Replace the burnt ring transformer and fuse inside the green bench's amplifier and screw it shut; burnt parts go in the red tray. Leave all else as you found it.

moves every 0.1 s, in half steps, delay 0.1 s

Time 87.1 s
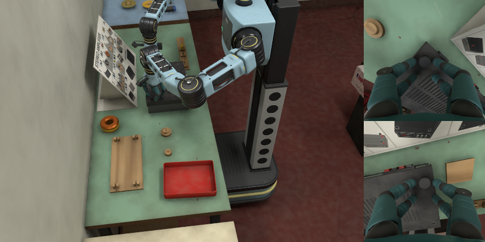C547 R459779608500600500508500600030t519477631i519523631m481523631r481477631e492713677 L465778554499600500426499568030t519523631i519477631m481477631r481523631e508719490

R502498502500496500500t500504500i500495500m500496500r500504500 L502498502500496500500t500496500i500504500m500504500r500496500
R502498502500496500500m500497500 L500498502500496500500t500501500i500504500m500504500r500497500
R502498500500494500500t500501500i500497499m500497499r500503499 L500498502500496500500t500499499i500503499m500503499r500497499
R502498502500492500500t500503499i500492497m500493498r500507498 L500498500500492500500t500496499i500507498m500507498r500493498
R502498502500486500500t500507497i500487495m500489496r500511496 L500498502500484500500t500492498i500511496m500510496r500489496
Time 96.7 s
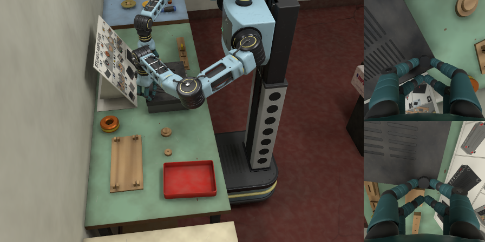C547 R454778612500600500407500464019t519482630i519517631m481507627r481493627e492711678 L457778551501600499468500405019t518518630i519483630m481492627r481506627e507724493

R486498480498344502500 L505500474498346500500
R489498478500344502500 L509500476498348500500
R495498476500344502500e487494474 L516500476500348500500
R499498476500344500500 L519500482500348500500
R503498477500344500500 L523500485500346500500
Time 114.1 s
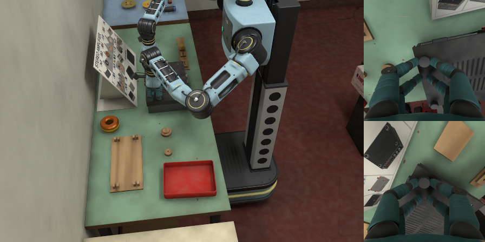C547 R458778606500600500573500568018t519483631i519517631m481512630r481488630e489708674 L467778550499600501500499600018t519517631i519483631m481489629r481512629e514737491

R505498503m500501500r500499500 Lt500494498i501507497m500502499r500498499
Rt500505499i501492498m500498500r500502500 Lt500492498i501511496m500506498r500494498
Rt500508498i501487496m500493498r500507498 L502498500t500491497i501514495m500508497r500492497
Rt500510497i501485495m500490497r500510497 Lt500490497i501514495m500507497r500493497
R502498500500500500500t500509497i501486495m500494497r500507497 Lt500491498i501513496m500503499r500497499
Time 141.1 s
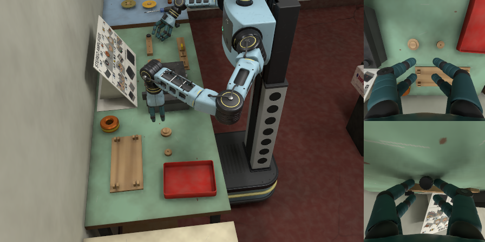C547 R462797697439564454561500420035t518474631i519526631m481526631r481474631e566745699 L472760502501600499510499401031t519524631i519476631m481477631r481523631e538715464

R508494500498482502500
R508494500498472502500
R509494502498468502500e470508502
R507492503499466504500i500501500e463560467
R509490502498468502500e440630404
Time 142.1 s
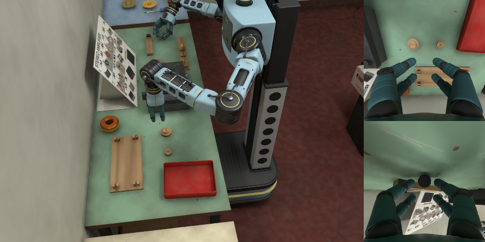C547 R464796697452562438579500439036t518474631i519526631m481526631r481474631e554759689 L472760502501600499510499401031t519524631i519476631m481477631r481523631e538715464

hold
R502498500
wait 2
R501502504494500493500t500501500i500498500m500498500r500503499
R501502506489502486500t500504499i500492498m500493499r500508498
R502502508488500482500t500501500i500497499m500498500r500503499
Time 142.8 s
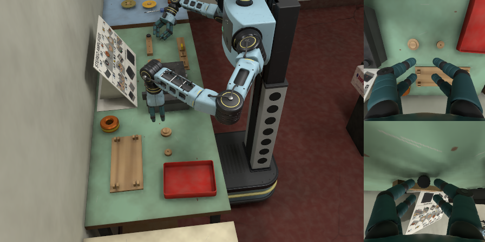C547 R464796697454562437579497439035t518475631i519526631m481526631r481475631e553759688 L472760502501600499510499401031t519524631i519476631m481477631r481523631e538715464

R503500505489496484500t500504499i500493498m500493498r500507498
R503498504494496489500t500500501i500502501m500501501r500498501
hold
Rm500503501
hold
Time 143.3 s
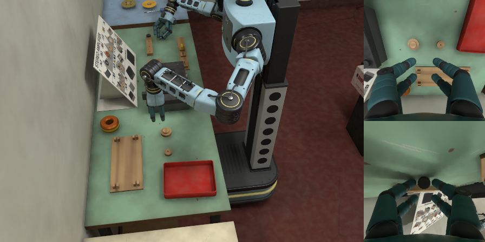C547 R464796698460562433579487440030t518477631i519522631m481523631r481478631e549757691 L472760502501600499510499401031t519524631i519476631m481477631r481523631e538715464

hold
Rt500506500i500495500m500495500r500505500
hold
Rt500506500i500495500m500495500r500505500
R502500500t500506500i500495500m500495500r500505500
Rt500501500i500499500m500495500r500505500
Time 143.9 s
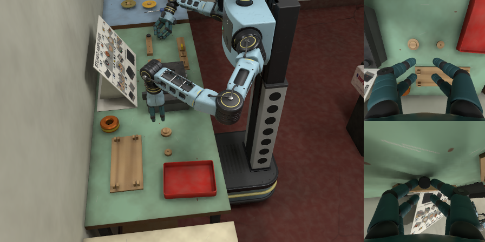C547 R464796698460562433579487440022t518482632i519520631m481519631r481482631e549757691 L472760502501600499510499401031t519524631i519476631m481477631r481523631e538715464

Rm500495500r500505500
Ri500500499m500495500r500505500
Rm500495500r500505500
Rm500495500r500505500
Rm500495500r500505500
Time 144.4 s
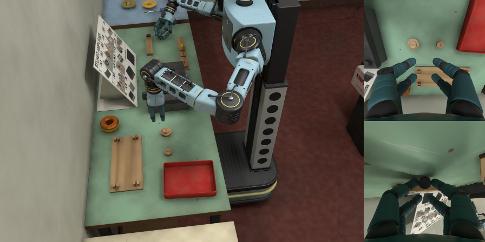C547 R464796698460563433579487440022t518482632i519520631m481512631r481489631e549757691 L472760502501600499510499401031t519524631i519476631m481477631r481523631e538715464

Rm500495500r500505500
Rm500495500r500505500
Rt500504499i500497500m500497499r500503499
Rt500507497i500492497m500493496r500507496
Rt500510496i500487495m500489493r500511493
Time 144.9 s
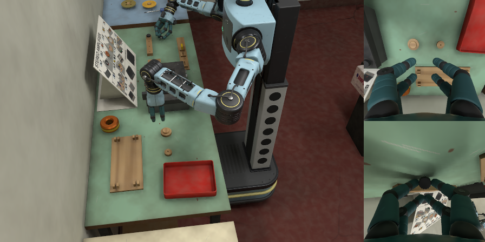C547 R464796698460563433579487440022t518482632i519520631m481507632r481493632e549757691 L472760502501600499510499401031t519524631i519476631m481477631r481523631e538715464

Ri500486495m500489494r500511494
hold
R502492500500502498500t500504499i500492498m500495498r500505498
R500484500497504496500t500503500i500494499m500497499r500503499
R495474497504504491500
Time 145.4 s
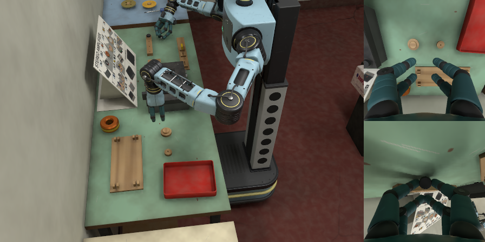C547 R464796698460563433579487440019t518484630i519520631m481506630r481494630e549757691 L472760502501600499510499401031t519524631i519476631m481477631r481523631e538715464

R490468490516504487500
R482464483531500481500r500504498
R479462478540498478500
R474462475548494476500t500504498i500493498m500495498r500505498
R474466473550494476500m500496498r500504498
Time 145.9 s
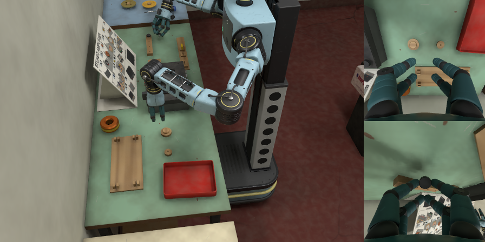C547 R461790696467576444577487437020t518484631i519520631m481507630r481494630e549754693 L472760502501600499510499401031t519524631i519476631m481477631r481523631e538715464

R472472471550490476500t500505498i500492497m500495497r500505497
R471478469551486477500t500504499i500493498m500496498r500504498
R467484468551480477500
R463492467549476478500
R461498467548474476500m500495498r500505498
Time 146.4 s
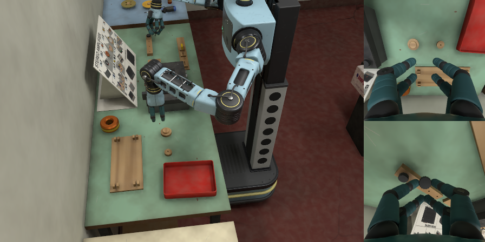C547 R455786690485595473581496442020t518483631i519520631m481507630r481494630e540746699 L472760502501600499510499401031t519524631i519476631m481477631r481523631e538715464

R458502466546472476500t500505499i500492498m500494498r500506498
R461506467546470474500t500506498i500490497m500493497r500507497
R463512467542470475500t500507497i500489496m500492496r500509496
R470516471534476479500t500508497i500488496m500490496r500510496
R480522480i500486495m500489495r500511495e449494470
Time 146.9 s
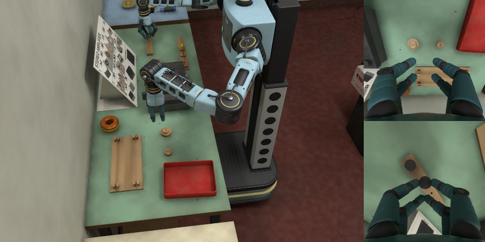C547 R448787684505600502590496458019t518484631i519519631m481506630r481494630e521742695 L472760502501600499510499401031t519524631i519476631m481477631r481523631e538715464

R492520489e475494487
R499514496504498499500t500507498i500488496m500491496r500509496e489494496
Rt500506499i500490497m500493497r500507497
Rt500503499i500494498m500497498r500503498
hold
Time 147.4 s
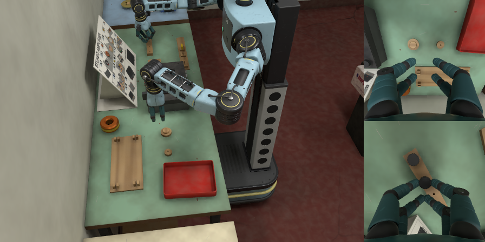C547 R446790683509599510592495461019t518484631i519519631m481506630r481494630e516741691 L472760502501600499510499401031t519524631i519476631m481477631r481523631e538715464

hold
R502500500502500502500
R504504497505500503500
R504508497507500505500
R504510499
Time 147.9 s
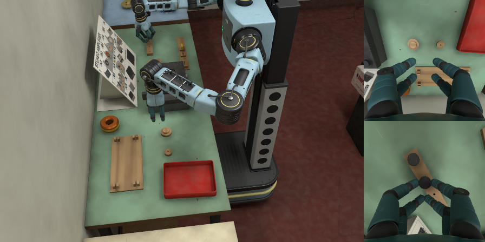C547 R446791683508599511592497461020t518483631i519519631m481507630r481494630e516741691 L472760502501600499510499401031t519524631i519476631m481477631r481523631e538715464

R504510501
R504510501
R502510502
R502510500
R500508500
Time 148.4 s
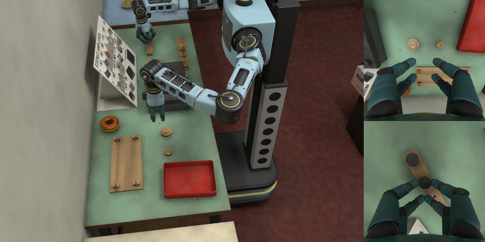C547 R446793683507599513592498461020t518483631i519519631m481507630r481494630e517742692 L472760502501600499510499401031t519524631i519476631m481477631r481523631e538715464

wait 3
Rt500503499i500495498m500497499r500503499
Rt500501500i500498500m500499500r500501500
Rt500499500i500501500m500501500r500499500
Rt500497500i500503500m500503500r500497500
Rt500495500i500505500m500505500r500495500
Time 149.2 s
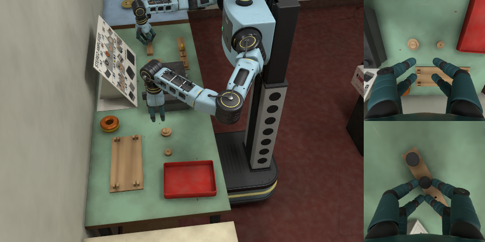C547 R446794683507599513592498461022t518482631i519521631m481508630r481493630e516742691 L472760502501600499510499401031t519524631i519476631m481477631r481523631e538715464

Rt500492500i500508500m500514501r500486501
Rt500496500i500504500m500513501r500486501
Ri500499500m500511501
Rr500494500
Rm500504500
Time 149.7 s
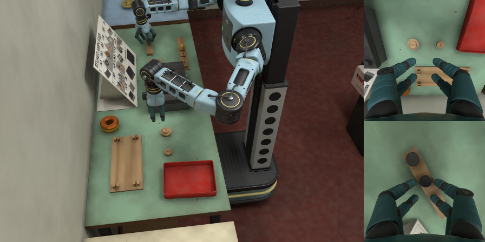C547 R446794683507599513592498461033t518476631i519526631m481521631r481479631e516742691 L472760502501600499510499401031t519524631i519476631m481477631r481523631e538715464

Rm500502500
R504500499
R504490499
R503442493
R502390479500498500500e481458516
R506364442498494500500e471440520
R514372399496488499500e464432513
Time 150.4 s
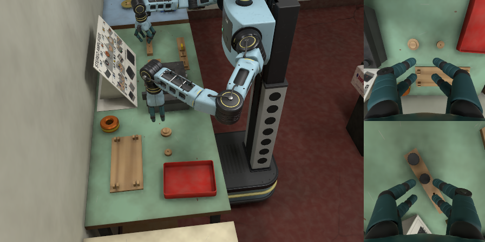C547 R446787682507599513592499461031t518476631i519524631m481524631r481477631e516740692 L472760502501600499510499401031t519524631i519476631m481477631r481523631e538715464

R522410359494484499500e457442499
R529446331494482499500e449452482
R530476316493480497500e440462465
R529492310491480498500e432470448
R528498308491480498500e429478433
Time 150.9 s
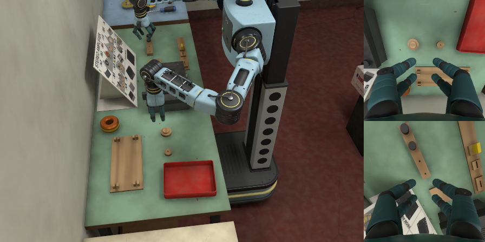C547 R449770656505599512596499471031t518476631i519523631m481524631r481477631e508729692 L472760502501600499510499401031t519524631i519476631m481477631r481523631e538715464

R528498308492480500500e428486417
R528496308492480500500e430484406
R527496311492480502500e433490391
R527496311492480502500
R527498311492480502500
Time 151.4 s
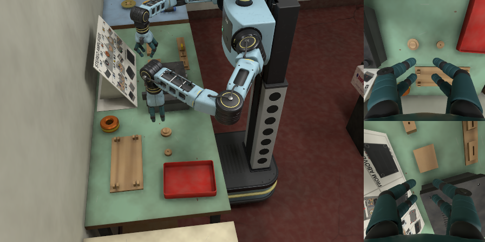C547 R453770618504600508599497484031t518476631i519523631m481524631r481477631e494725676 L472760502501600499510499401031t519524631i519476631m481477631r481523631e538715464

R526500315492480502500
R526500317492480502500
R524500316493478504500
R523500314493478504500
R522498316493480504500
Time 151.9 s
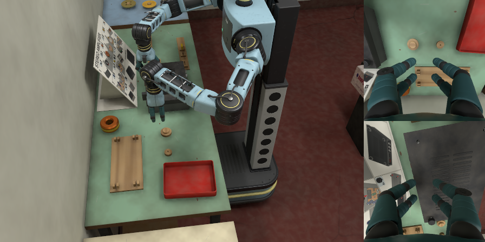C547 R458770582503600505600497497031t518476631i519523631m481524631r481477631e486726648 L472760502501600499510499401031t519524631i519476631m481477631r481523631e538715464

R522498326493482504500
R522500357493484506500
R519502392493488506500
R514502436
hold
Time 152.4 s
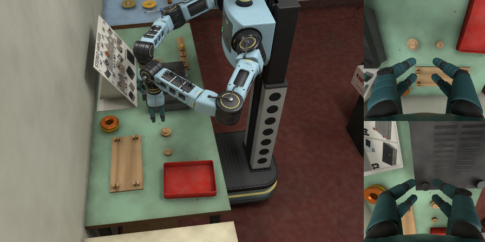C547 R461770550501600502600498510031t518476631i519523631m481524631r481477631e490721619 L472760502501600499510499401031t519524631i519476631m481477631r481523631e538715464

R504500489
hold
hold
hold
R504512501
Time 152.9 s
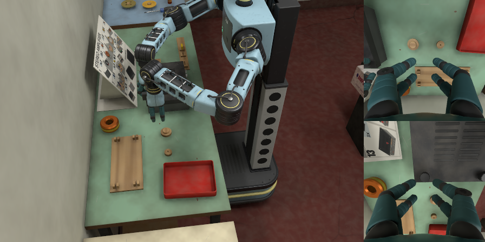C547 R462771546500600500599500511031t518476631i519523631m481524631r481477631e491721616 L472760502501600499510499401031t519524631i519476631m481477631r481523631e538715464

R504524501
R504534501
R504536501
R504532501
R505524503
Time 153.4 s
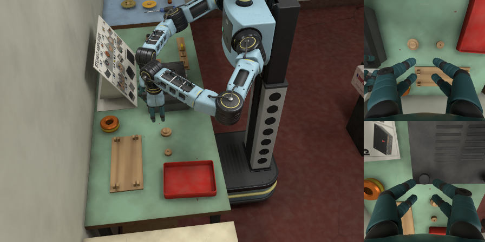C547 R462774545500600500599500511031t518476631i519523631m481524631r481477631e492723615 L472760502501600499510499401031t519524631i519476631m481477631r481523631e538715464

hold
R503506504
hold
hold
hold
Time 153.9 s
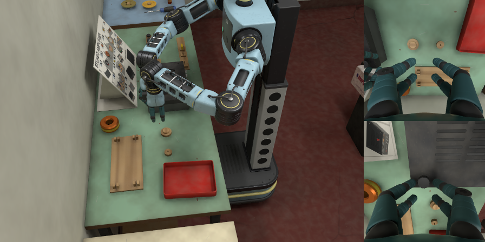C547 R462778545500600500599500511031t518476631i519523631m481524631r481477631e492725615 L472760502501600499510499401031t519524631i519476631m481477631r481523631e538715464

hold
hold
R501498504
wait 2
R501498506t500505500i500495500m500495500r500505500
hold
R501498506t500505500m500495500r500505500
Rt500505500i500495500m500495500r500505500
Rt500503500i500495500m500495500r500505500
Rt501500500i500501500m500495500r500505500
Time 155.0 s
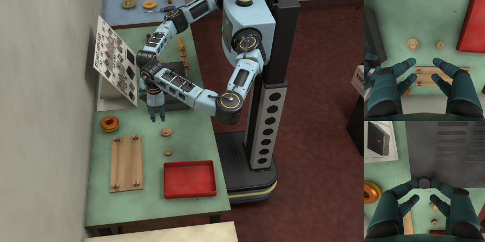C547 R462778546500600500599500511022t518481631i519520631m481519631r481481631e492725616 L472760502501600499510499401031t519524631i519476631m481477631r481523631e538715464

Rm500495500r500505500
Ri500500499m500495500r500505500
Rm500495500r500505500
Rm500495500r500505500
Rm500495500r500505500
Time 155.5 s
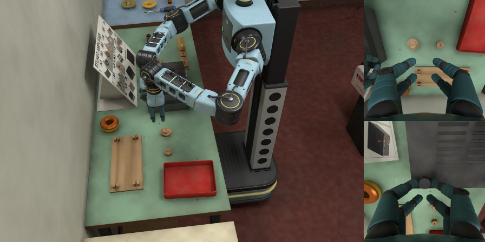C547 R462778546500600500599500511023t519481631i519520631m481511631r481489631e492725616 L472760502501600499510499401031t519524631i519476631m481477631r481523631e538715464

Rm500495500r500505500
Rt499503499i500498499m500498499r500502499
Rt499506498i500493498m500494497r500506497
Rt500509497i500488496m500490494r500510494
Rt500509497i500487496m500489494r500511494
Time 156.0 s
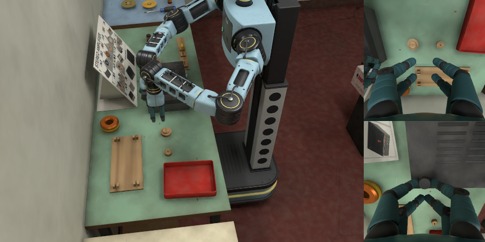C547 R462778546500600500599500511021t518482631i519519631m481507631r481493631e492725616 L472760502501600499510499401031t519524631i519476631m481477631r481523631e538715464

Ri500487496m500489495
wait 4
R502496502
R503494504
R503490504
R503488504
